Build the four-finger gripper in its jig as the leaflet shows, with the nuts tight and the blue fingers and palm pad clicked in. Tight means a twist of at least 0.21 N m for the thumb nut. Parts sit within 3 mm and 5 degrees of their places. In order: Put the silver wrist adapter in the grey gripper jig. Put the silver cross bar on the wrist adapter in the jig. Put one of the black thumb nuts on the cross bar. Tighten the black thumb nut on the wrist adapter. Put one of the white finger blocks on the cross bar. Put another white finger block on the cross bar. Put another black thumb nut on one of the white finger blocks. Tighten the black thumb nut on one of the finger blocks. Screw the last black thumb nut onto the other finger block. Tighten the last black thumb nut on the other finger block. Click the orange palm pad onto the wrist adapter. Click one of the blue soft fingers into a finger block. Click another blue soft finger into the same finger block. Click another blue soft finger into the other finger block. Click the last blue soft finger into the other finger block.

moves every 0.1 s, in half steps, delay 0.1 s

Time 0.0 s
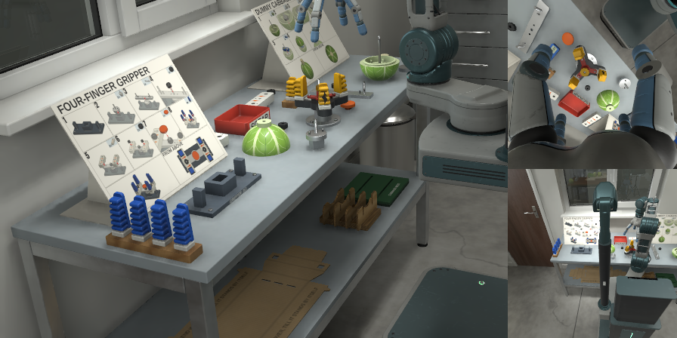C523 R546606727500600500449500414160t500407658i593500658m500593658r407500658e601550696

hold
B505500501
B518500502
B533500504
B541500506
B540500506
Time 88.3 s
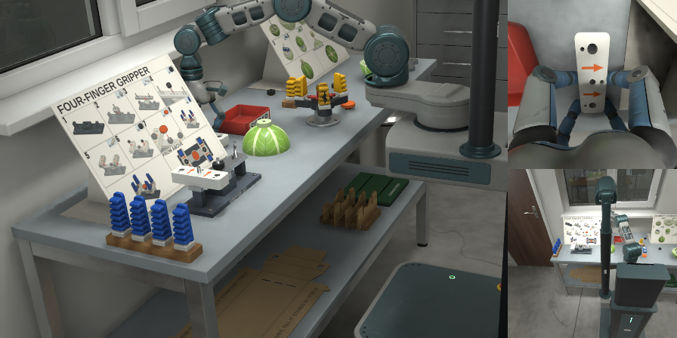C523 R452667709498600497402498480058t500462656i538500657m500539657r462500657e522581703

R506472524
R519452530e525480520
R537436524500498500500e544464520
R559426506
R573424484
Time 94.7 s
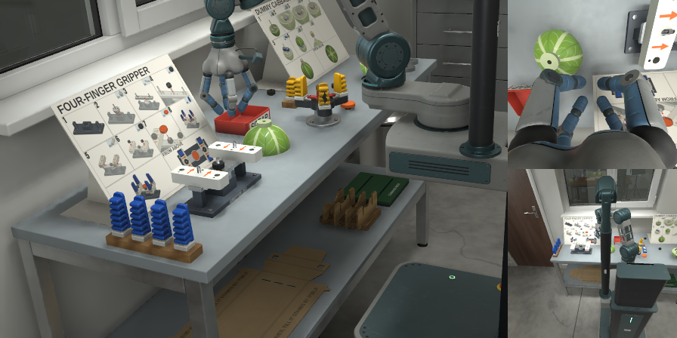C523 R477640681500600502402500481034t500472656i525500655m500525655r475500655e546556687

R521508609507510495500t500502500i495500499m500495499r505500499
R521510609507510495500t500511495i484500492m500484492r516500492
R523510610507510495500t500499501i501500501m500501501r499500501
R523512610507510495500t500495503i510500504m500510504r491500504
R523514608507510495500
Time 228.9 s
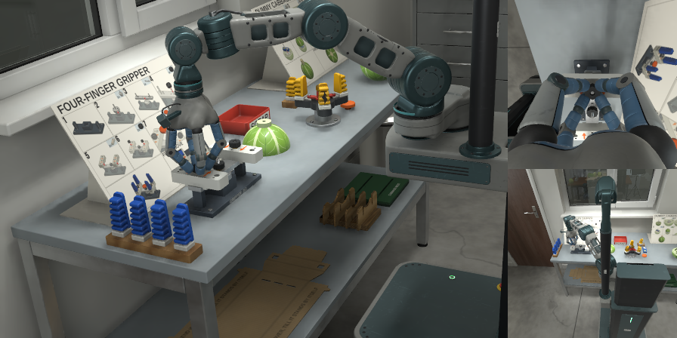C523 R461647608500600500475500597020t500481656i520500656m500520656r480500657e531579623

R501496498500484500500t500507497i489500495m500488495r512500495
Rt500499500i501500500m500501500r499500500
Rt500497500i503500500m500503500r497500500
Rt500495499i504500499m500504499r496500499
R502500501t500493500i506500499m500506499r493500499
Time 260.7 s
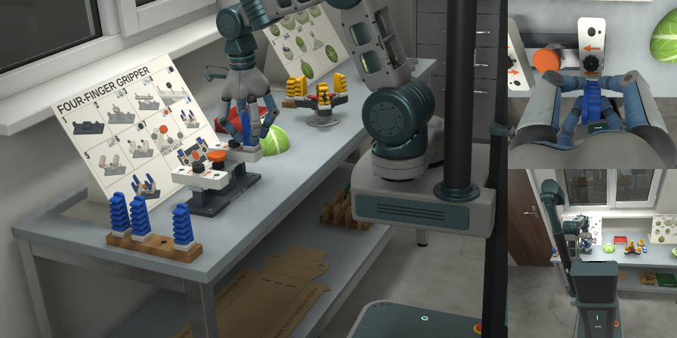C523 R489642635502600500596498528032t500474656i526500657m500526657r474500656e544554596

hold
R503498500t500514494i477500489m500477489r523500489
R503500500t500501500i501500500m500500501r500500501
R500500500t500498500i502500500m500502500r498500500
Rt500496499i504500499m500504499r496500499
Rt500494500i505500500m500506499r495500499
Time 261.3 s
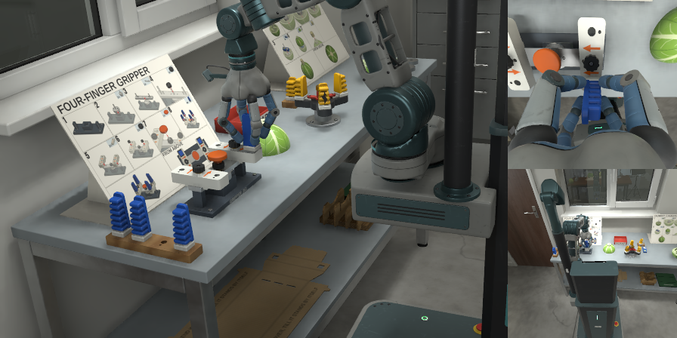C523 R489642635502600500596498528036t500473657i528500657m500528658r473500658e544554596

Rt500494501i505500500m500506500r494500500
R500498500t500497501m500504500
R500482500
R500462500t500499500
R502440501
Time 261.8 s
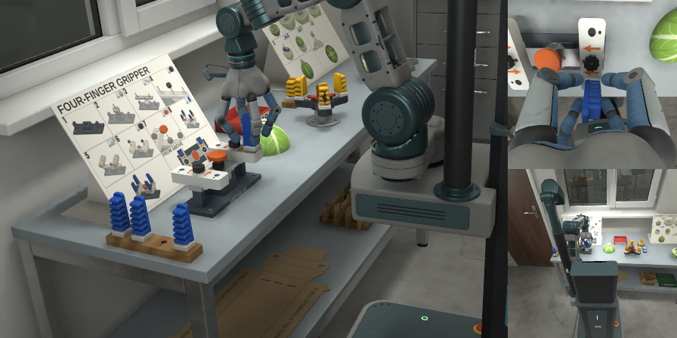C523 R489641635502600500596498528049t500466657i534500657m500534657r466500657e545554595

R502426501
R500418500
R500420497
R495434493500496500500
R486450485500490500500
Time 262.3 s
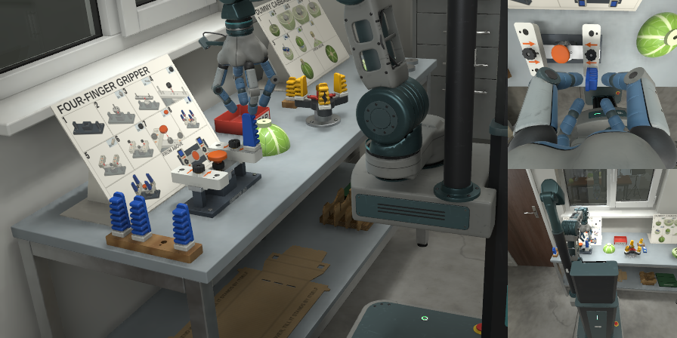C523 R489621635502600501596498528050t500465657i534500657m500535657r465500657e547552593

R470472468498478499500
R451490449498464499500
R437504432500452500500
R428512421500444500500
R425518416499440502500
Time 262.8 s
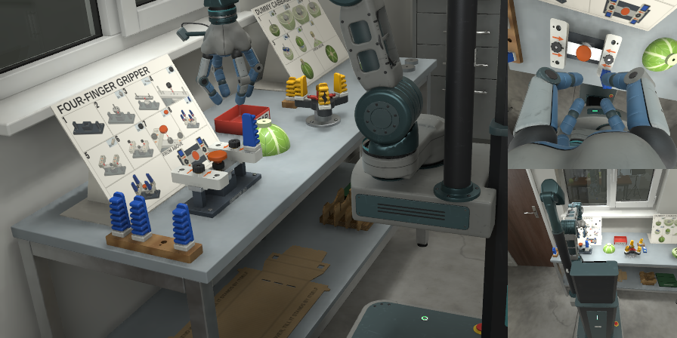C523 R480615624502600501586498551050t500465657i534500657m500535657r465500657e543552592

R422524416499440502500
R424528414499440502500e448526486
R421530415499440502500
R422534416499440502500
R424536417497442503500
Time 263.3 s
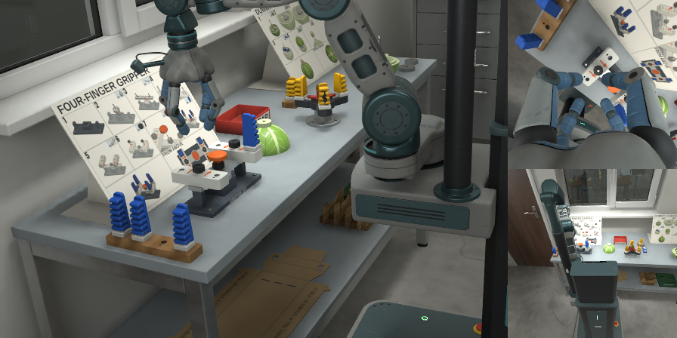C523 R460621601502600501546498589050t500465657i534500657m500535657r465500657e530557588

R425540418497442503500
R427542420499444502500
R432542429499450502500
R442540439499456502500
R454538452497464503500
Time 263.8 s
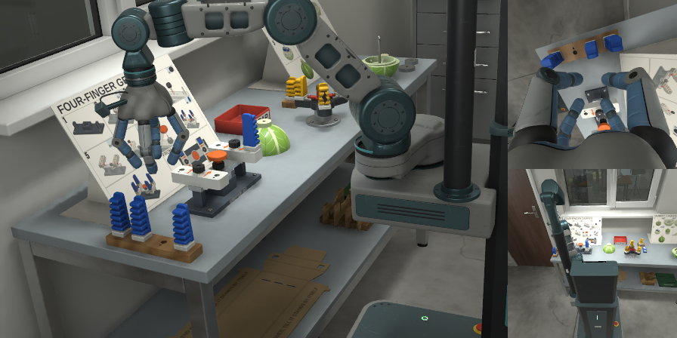C523 R440632579501600501496499600050t500465657i534500657m500535657r465500657e512567583

R464534463497472503500
R476528479499484502500
R488522489499492502500
R495512496499496502500
hold
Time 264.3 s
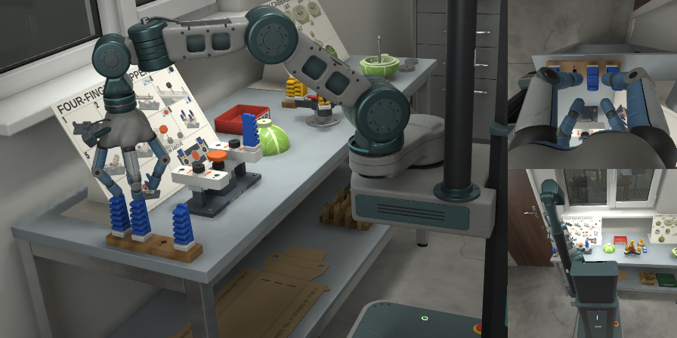C523 R432640570500600500474500596050t500465657i534500657m500535657r465500657e503573581

R499500502
hold
hold
hold
R502516501e500510494
R502532501
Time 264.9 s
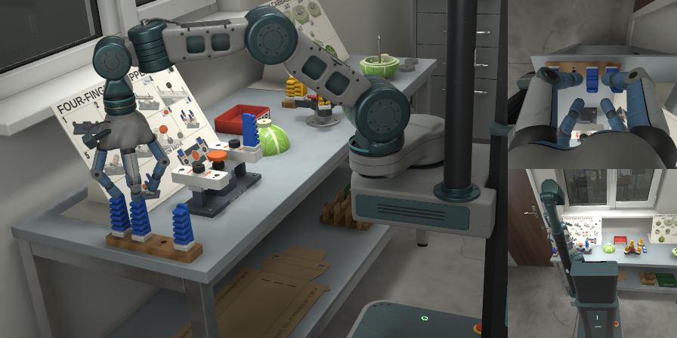C523 R432640570500600500473500596050t500465657i534500657m500535657r465500657e503573581

R500546500
R499554502
R499558502
R500556500
R501542498
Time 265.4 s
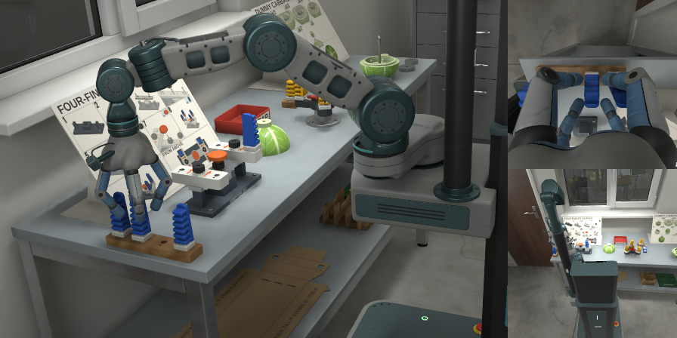C523 R432653571500600500473500596050t500465657i534500657m500535657r465500657e502577580

R501528498
R502514501
hold
hold
Rt500504500i496500500m500496500r504500500
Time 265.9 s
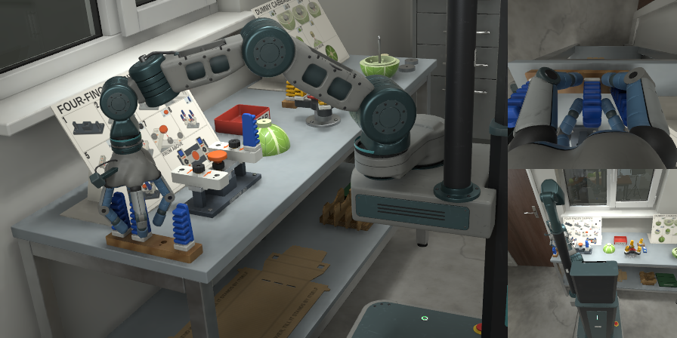C523 R432660571500600500473500596050t500465657i534500657m500535657r465500657e502579580

hold
Rt500504500i496500500m500496500r504500500
Rt500504500i496500500m500496500r504500500
Rt500504500i496500500m500496500r504500500
Rt500504500i496500500m500496500r504500500
Rt500499500i501500500m500496500r504500500
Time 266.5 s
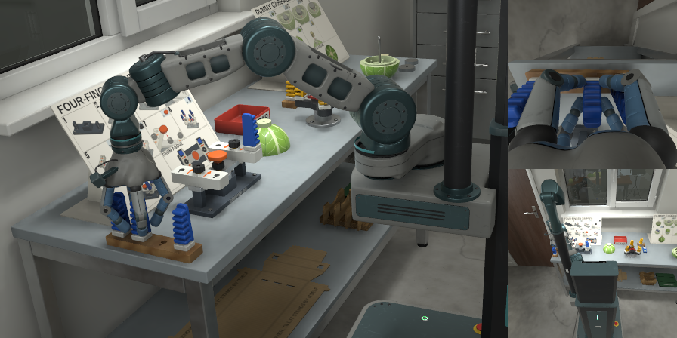C523 R432660571500600500473500596039t500471657i529500657m500529657r471500657e502578580

Rt500505498i491500497m500492497r508500497
R500500500t500517492i474500487m500476488r524500488
Rt500522489i467500482m500470483r531500482
Rt500520490r530500483
Ri470500483r529500484
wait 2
R500480500
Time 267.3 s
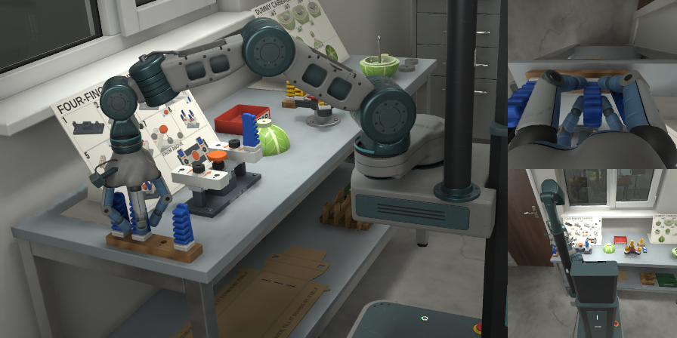C523 R432660571500600500473500596033t500474656i526500657m500526656r474500656e502578580

R500456500
R502434501500498500500
R502422504500494500500t500520490i468500481m500469482r531500482
R510420519500476500500t500522489i466500479m500468480r533500480
R521426540500454500500t500524487i463500476m500464477r536500477e524468518
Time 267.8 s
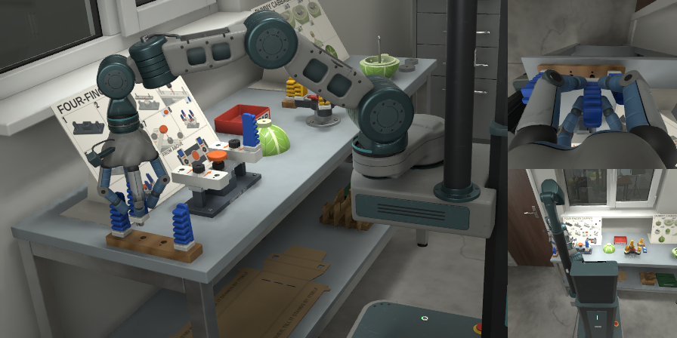C523 R432647571500600500471500596033t500474656i526500657m500526656r474500656e503574581

R529440560500432500500t500527485i459500472m500461473r540500473e531466525
R536454571501416498500
R539468577500408497500
R539476580500408497500m500461474
R541482581501408498500
